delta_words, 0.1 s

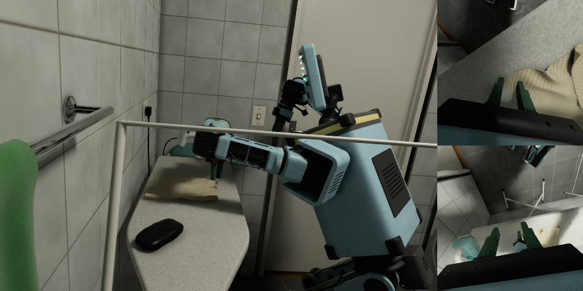R 273 277 1333, -25 97 -1, 6 0 -100, 46. L 30 482 1289, -2 100 -2, -65 -3 -76, 27. Camera 1374, 2 25 97, 100 -9 0

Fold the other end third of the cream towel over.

R right 0 L left 2 down 2 near 3 close 6
